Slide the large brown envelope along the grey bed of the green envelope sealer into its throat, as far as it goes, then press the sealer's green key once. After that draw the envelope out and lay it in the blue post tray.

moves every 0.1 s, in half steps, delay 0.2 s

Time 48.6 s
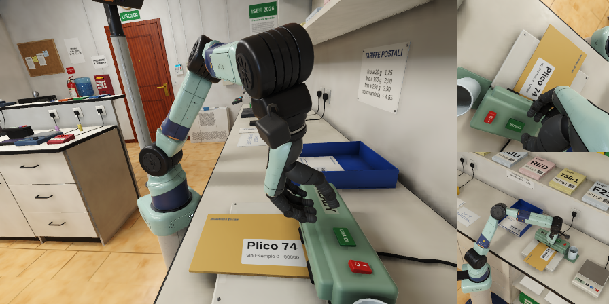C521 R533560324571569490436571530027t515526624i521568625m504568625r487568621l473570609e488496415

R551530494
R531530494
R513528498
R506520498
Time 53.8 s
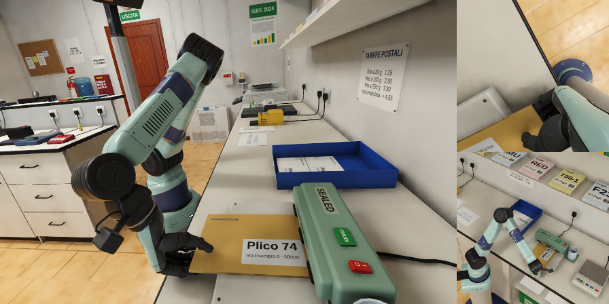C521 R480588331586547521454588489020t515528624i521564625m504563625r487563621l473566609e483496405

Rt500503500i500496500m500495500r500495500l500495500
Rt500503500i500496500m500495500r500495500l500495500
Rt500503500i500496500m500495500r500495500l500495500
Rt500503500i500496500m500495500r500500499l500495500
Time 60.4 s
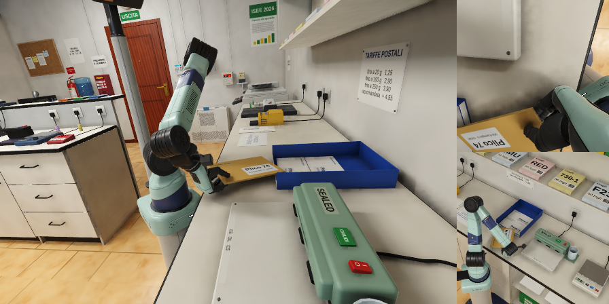C521 R492586406566532568476595479000t516539623i519554625m505553626r488554621l473549609e477491457

R549490528484524485500t500531484r501494497l500499499
R548484524474516472500
R539482518470510467500e474546595
R530484513473504471500
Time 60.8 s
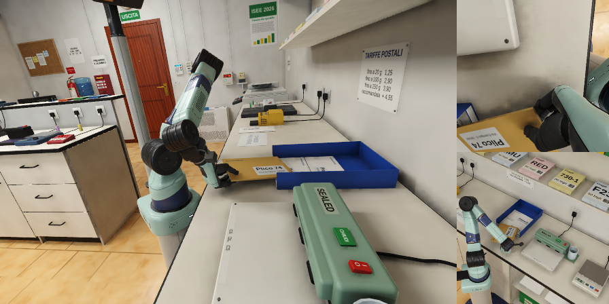C521 R499585410576533555472594482000t516539623i521554625m505553626r488553621l474548608e481500472

R518488507480502480500
R510492503
Rr500498499l499501500
hold
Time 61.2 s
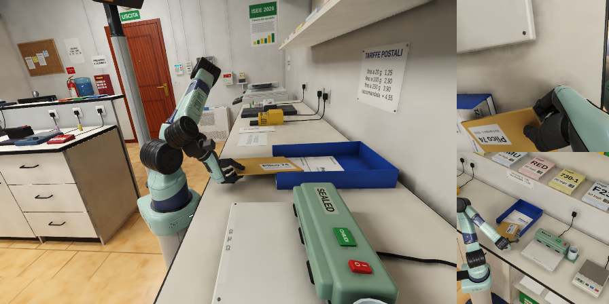C521 R504583412582529549485594469000t516539623i521554625m505552625r488551620l474548608e477506485

hold
R507500500
R514500499500502497500
R529500498
R540498497e503510508
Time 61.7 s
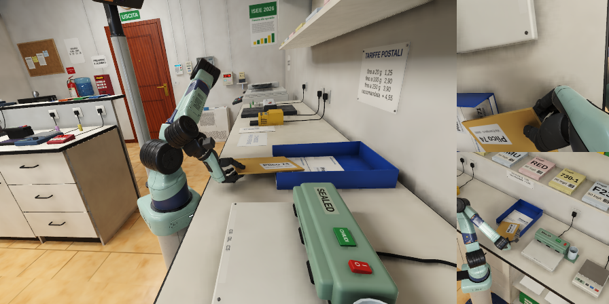C521 R504583412583529548486594468000t516539623i521554625m505552625r488551620l472549608e477506486

R550498497501502502500
R552498496504502502500
R548502494515502504500
R538504494528502507500
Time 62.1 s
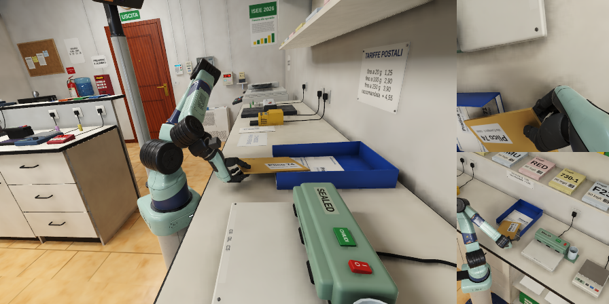C521 R511582411583528548486594468000t516539623i521554625m505552625r488551619l472549608e477508487

R528508494540502510500e524458419
R521510494546502511500e529458405
R521510494543502510500
R524508495533502507500
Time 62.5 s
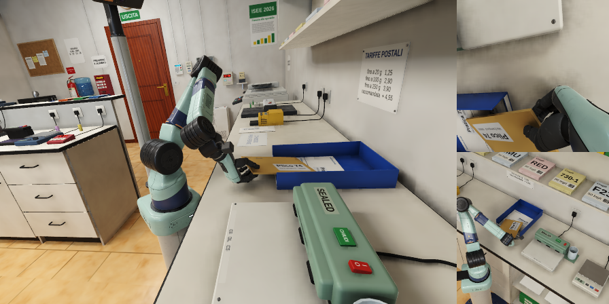C521 R517583411583524551482597482000t516539623i521554625m505552625r488551620l472549608e481502477

R533504497521502504500
R540500497t499531484i499484492r501495498
R540498500506502501500
R534498499
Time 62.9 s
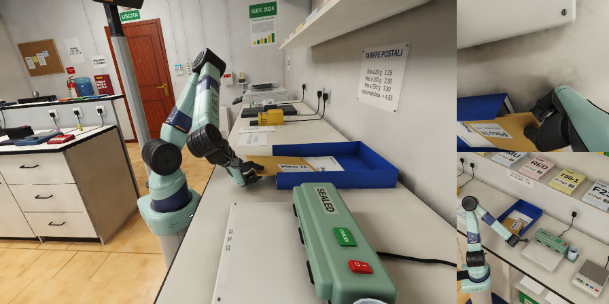C521 R520584410582519554478598499000t515538624i521552625m505553626r488553620l472549608e483500469

Rt502532484i503483491m500489494l501500500
R512500499
hold
Ri500485493
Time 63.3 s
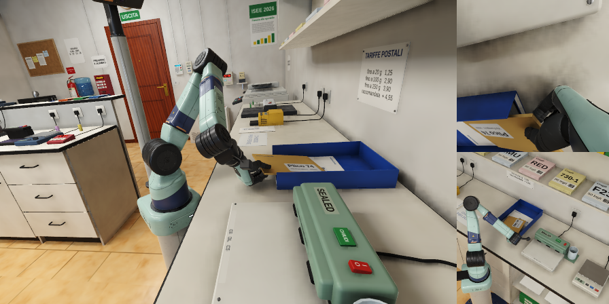C521 R526584410583518553478598501000t513537624i519552624m505553625r488553621l473550608e484500468

R500500500501502502500
Rt502532484i497488495r501494497
Ri493493497m499489494l502500500
R500500500500500500500t503533483i495490495
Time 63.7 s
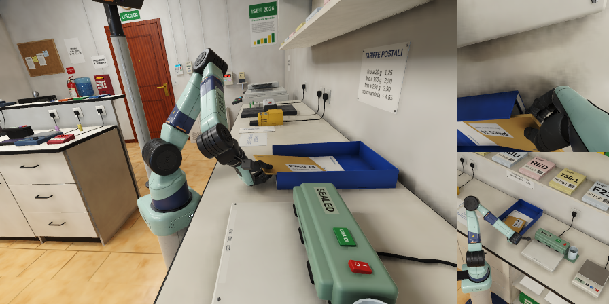C521 R526584410583518553478598501000t514537624i527550624m506552625r488553621l473549608e484500468

Ri498486493m500489495l502500500
R506496505494504499500t504532484m501491496l501500500
R514492509488508497500
R532486519478516494500i501485493e466528588
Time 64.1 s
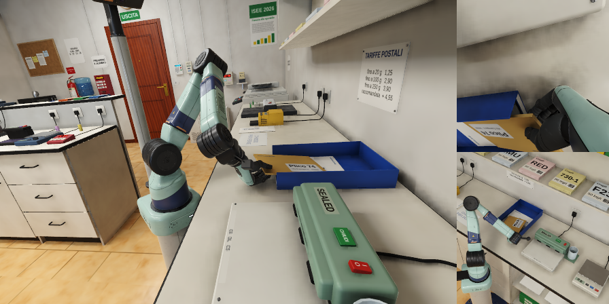C521 R526584410583518553478597501000t513537623i520552624m504553626r488554621l473550609e484500469

R548482524470520490500e452546619
R563480530467524490500e449562631
R573480527470526490500t504533484i493490496e452568622
R583484523478524494500e469562591
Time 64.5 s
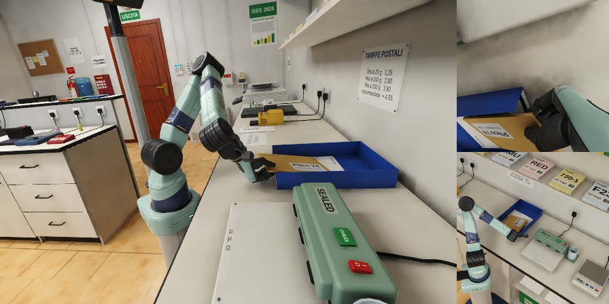C521 R530583412586521546480598493000t514537624i527551624m503552626r489553620l474550608e480503478

R588488516489522498500t505532484i494487494e489552561
R590494512495518504500i497480490r500498499l499500500
R586500510500516507500
R573506507500512517500
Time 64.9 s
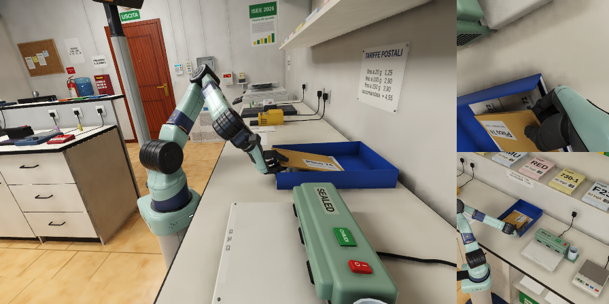C521 R543580415592524531481597482000t514539623i521555626m503552626r489550619l474550609e475513495

R555512503502510529500i496483492
R536516501503506540500e538526494
R520518500503504548500l502499500
R512518499503504543500i491486494m501491495r500494497l500499500
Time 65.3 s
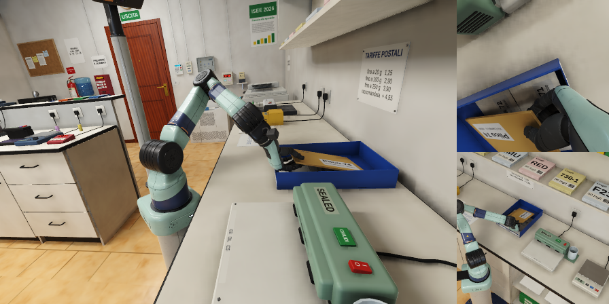C521 R555581416592531525473595484000t515538624i526553625m503552626r489552620l473550609e478517496

R507516500501502534500
R504510499501502522500i492482491l501500500
Rt504529485i496480489l502499500
hold
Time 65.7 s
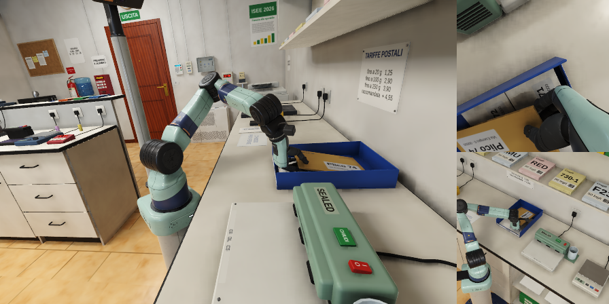C521 R557585416583550523452586486000t515539623i524555626m503553626r488554620l473550609e484521495

hold
Ri499481491r502492496l503498499
hold
Rt503522491i500486494m502492496r501494497l502498499
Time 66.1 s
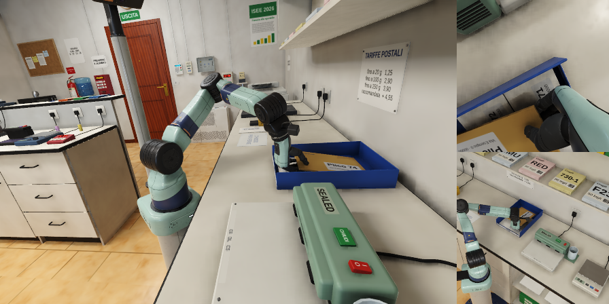C521 R557585416581554523448584487000t515539623i519554625m502553626r488555621l472550609e485521494

R500500500499500506500t501508498i500495499m501497499r500498499l500499500
R500500500497500512500t500499500i500501500m500501500r499501500l500501500
R503500500494500522500t500497500i500503500m499503500r499503500l500503500
R503500500490500530500t500496499i500504499m499505499r500504500l500506500
R504498502489500536500t500483500i501517500m499522500r499518500l500520500
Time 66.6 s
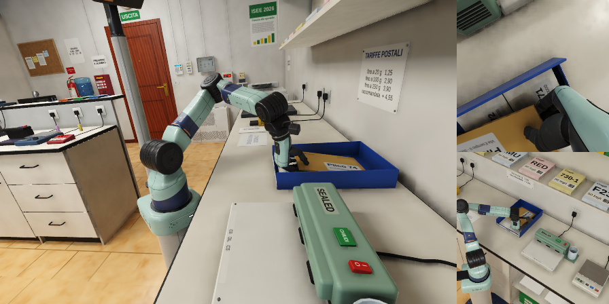C521 R557586416578558523444582485005t515537623i519557625m502555627r487557621l472551609e486522494

R504498502487500540500t500479501i502521499m501516499r500515500l500520501
R503498500487500540500t500487501i502519499m502512499r500511500l500515500
R501500502488500537500t500496501i502511499r501504500l501509499
R493500500490500530500t500501500i501502500
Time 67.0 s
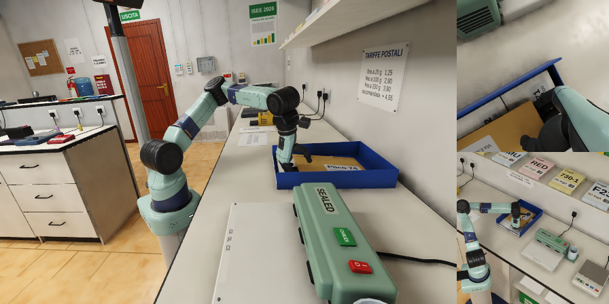C521 R557586416567571519431570481040t515520624i520576625m502573626r487572621l472570610e488525494

R486500501493500520500i500494501
R476500501t500501500i499492501m501499499l500501500
R470498500e493504510
R467494500i500495500m500499500
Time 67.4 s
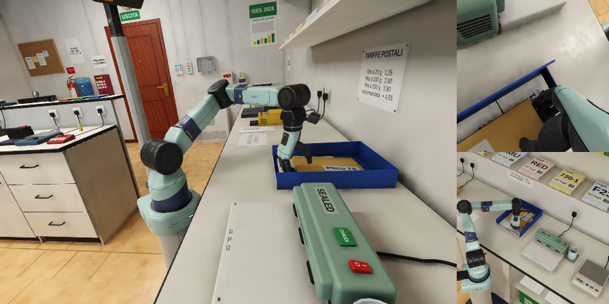C521 R556586416555582515421557478043t515519624i522579625m504575626r488575621l473577609e492528494

R466482498i500496500
R464458499i500499500
R460432500502500499500i500501500
R452406499502500493500
